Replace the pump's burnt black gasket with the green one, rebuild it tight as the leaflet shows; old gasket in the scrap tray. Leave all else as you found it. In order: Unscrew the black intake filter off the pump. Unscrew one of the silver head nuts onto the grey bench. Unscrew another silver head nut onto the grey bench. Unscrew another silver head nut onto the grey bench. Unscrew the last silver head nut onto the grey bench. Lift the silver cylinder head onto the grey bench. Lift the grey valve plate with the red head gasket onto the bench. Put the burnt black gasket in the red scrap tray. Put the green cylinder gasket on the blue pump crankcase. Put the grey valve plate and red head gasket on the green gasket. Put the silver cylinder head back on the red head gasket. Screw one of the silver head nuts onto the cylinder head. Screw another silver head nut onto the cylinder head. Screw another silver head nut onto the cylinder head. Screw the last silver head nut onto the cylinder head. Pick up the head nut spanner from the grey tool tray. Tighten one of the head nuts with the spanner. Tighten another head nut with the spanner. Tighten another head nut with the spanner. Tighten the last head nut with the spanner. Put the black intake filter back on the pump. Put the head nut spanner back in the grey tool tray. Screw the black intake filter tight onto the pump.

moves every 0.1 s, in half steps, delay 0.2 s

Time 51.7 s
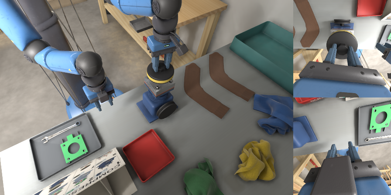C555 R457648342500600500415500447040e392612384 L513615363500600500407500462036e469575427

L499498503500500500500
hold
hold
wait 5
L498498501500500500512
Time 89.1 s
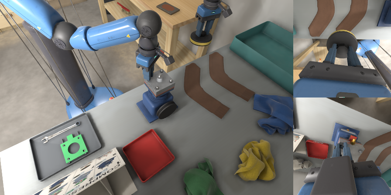C555 R502631366500600500549500587012e427595384 L567624428500600500407500463036e495577460

hold
hold
hold
R497496502
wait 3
R497496502500500500511
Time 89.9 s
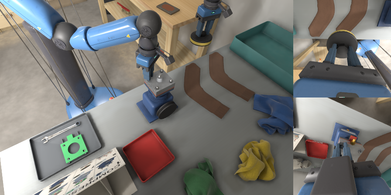C555 R502631366500600500549500587012e427595384 L568624428500600500407500463036e495577460

hold
hold
hold
R500500500500508500500
R500500500500550500500
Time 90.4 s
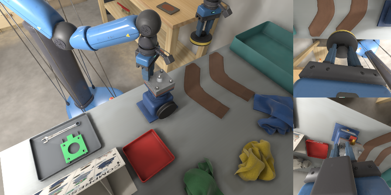C555 R501630366500600500549500587023e427595384 L567624429500600500407500463036e495577460

R500500500500594500500
R500500500500612500500
R500500500500616500500
R498498501500616500500
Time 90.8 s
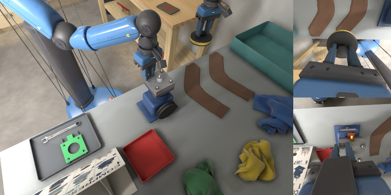C555 R502631366500600500589500545023e427595384 L567624428500600500407500463036e495577460

R498498501500616500500
R498498501500616500500
R500500500500616500500
R500500500500616500500
